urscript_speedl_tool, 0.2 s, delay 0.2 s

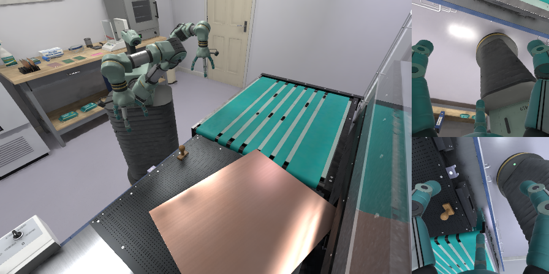R -345 497 722, 2 100 -2, -17 2 99, 128, tips 0 -72 147, 62 36 147, -62 36 147. L -22 482 1267, 0 100 0, 15 0 -99, 142, tips 0 82 147, 71 -41 147, -71 -41 147. Camera 717, -1 64 77, 100 1 0

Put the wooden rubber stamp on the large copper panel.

speedl(in_tool([-0.098, -0.037, 0.042, 0.28, -0.40, -0.40]), a=5) # right
rq_move(71) # right
set_thumb([0.000, 0.017, 0.001]) # right
set_index([-0.027, -0.018, 0.001]) # right
set_middle([0.028, -0.018, 0.001]) # right
speedl(in_tool([0.000, 0.000, 0.000, 0.00, 0.00, 0.00]), a=5) # left
rq_move(0) # left
set_thumb([0.000, 0.000, 0.000]) # left
set_index([0.000, 0.000, 0.000]) # left
set_middle([0.000, 0.000, 0.000]) # left
